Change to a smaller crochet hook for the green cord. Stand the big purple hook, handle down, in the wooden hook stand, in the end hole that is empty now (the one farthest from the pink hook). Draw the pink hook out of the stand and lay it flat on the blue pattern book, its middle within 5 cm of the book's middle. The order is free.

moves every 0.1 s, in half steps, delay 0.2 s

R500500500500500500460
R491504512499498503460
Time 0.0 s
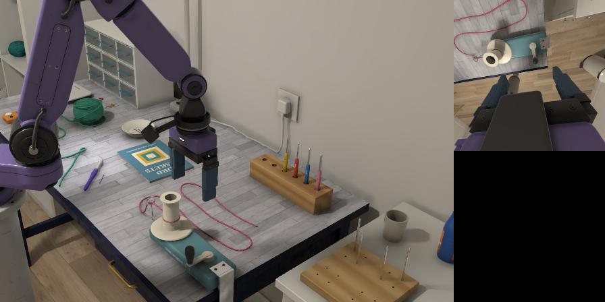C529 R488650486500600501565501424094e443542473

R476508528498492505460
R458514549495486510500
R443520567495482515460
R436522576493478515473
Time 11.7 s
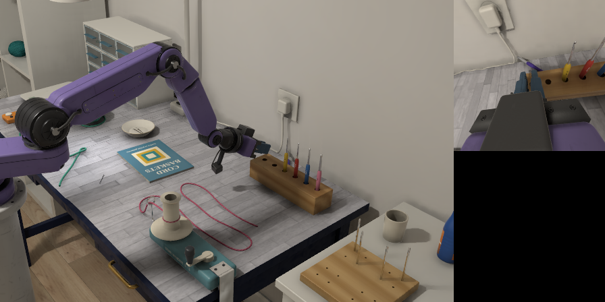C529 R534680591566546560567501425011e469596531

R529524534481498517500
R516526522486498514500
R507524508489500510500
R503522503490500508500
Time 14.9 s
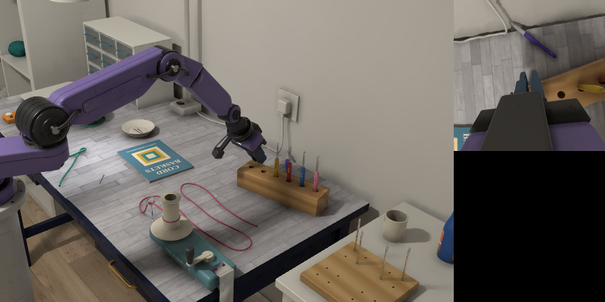C529 R529691590541583539569501427011e469599533

R470506458491498510500
R474506456491500510500
R479508459491500510500
R484508455491498510500
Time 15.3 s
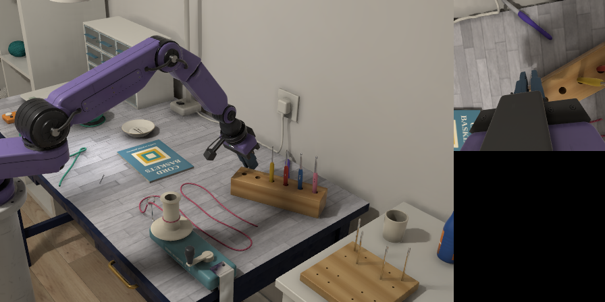C529 R523692581534588534569501428011e469593530

R485506452491498510500
R487504452491500510500
R488502455493500509500
R490502459493500509500
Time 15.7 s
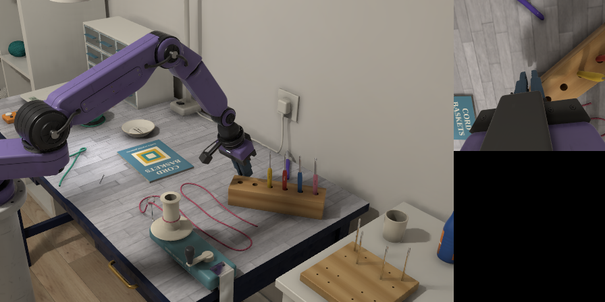C529 R519693571528592528570501428011e469589526

R494500470494498506500
R496496499
R497490529498500501500
R503486545500500500500
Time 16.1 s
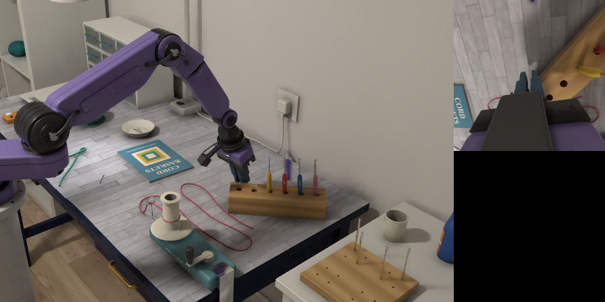C529 R517694563522595524570501429011e470586522

R513484548503502497533
R527486552507502491500
R541486555510502488500
R549486553514504486500
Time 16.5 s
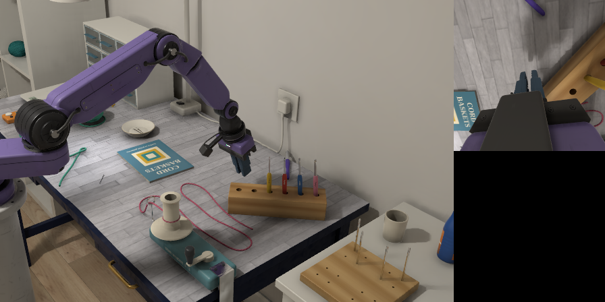C529 R518691573524594525570501428011e469588526

R549486548514504486500
R541488538512502487500
R529492528509502490500
R516494515504502494500
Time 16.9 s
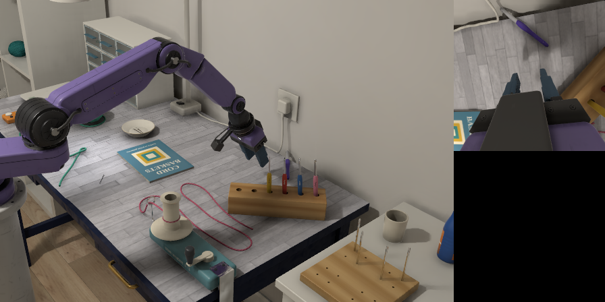C529 R529687584534588533568501427044e469593529

R504498505501500497500
R500500500
hold
hold
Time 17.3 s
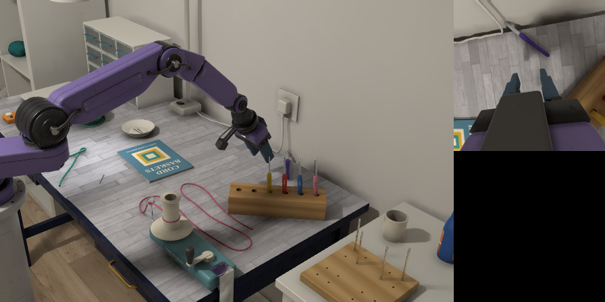C529 R532687587537586535568501426044e470596531

R518506504504498494500
R538514510509498490500
R551520512512496487500
R558522513515496484500
R557524511517496483500
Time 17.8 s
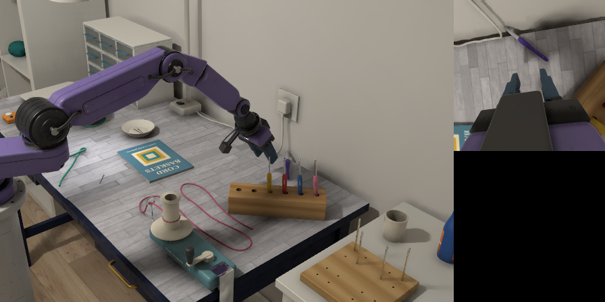C529 R536688588540583538568501427044e471600530

R551528512515496484500
R541530509512496487500
R530530506511498490500
R517530505508500493500
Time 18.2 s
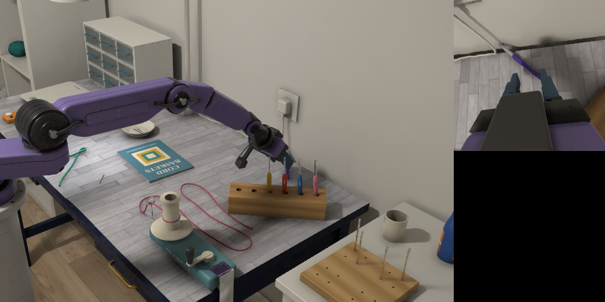C529 R548693591548573549571501429044e474617526

R506526504504500494500
R499518503
R498510501
R501504502
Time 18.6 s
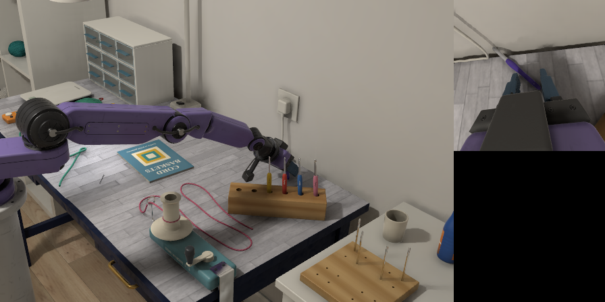C529 R552700592551567553571501430044e473633524

hold
hold
hold
R500500500500500500497
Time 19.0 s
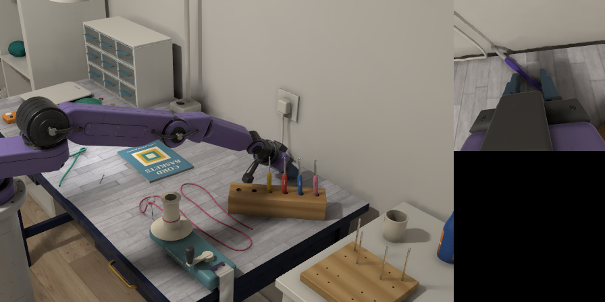C529 R552701592552567553571501430044e472635524

hold
hold
R500500500500500500497
hold
R500500500500500500497
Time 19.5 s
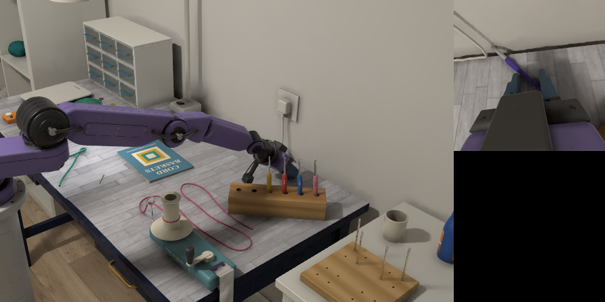C529 R552701592552567553571501430038e472635524

hold
R500500500500500500497
hold
R500500500500500500497
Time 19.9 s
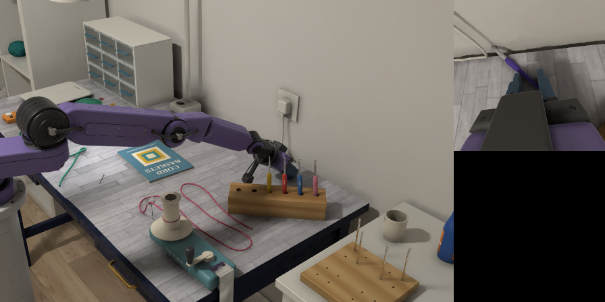C529 R552701592552567553571501430032e472635524

hold
R500500500500500500497
hold
R500500500500500500497
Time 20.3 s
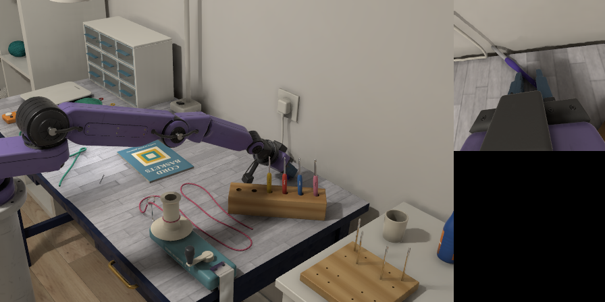C529 R552701592552567553571501430026e472635524

hold
R500500500500500500497
hold
R500500500500500500497
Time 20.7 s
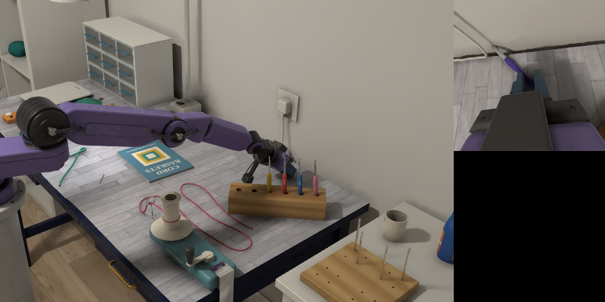C529 R552701592552567553571501430020e472635524

hold
R499500498500500500497
hold
hold
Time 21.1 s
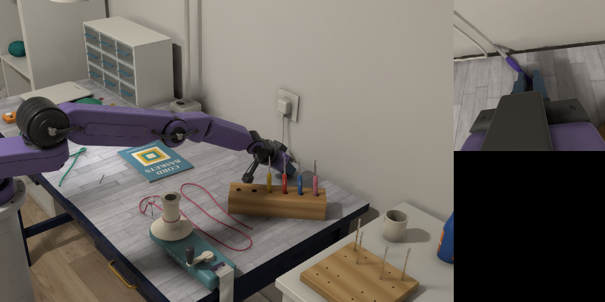C529 R552701592552567553572501430018e472635524

R500502500500500500497
hold
hold
R497504499497500503500
R493504498495502504500
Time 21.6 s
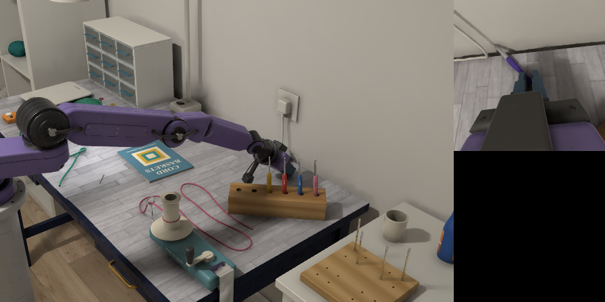C529 R552701592551567554572501430016e472635524

R490504497496502506500
R490504497496500506500
R490504495494500506497
R488504496494502506500
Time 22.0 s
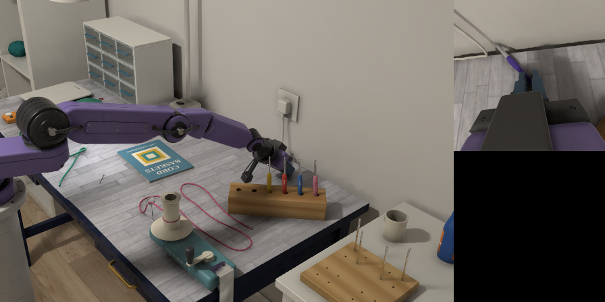C529 R551701592550569552571501430015e473632525

R488504496494502506500
R487506494494502506500
R487506492494502506497
R483506493492500507500
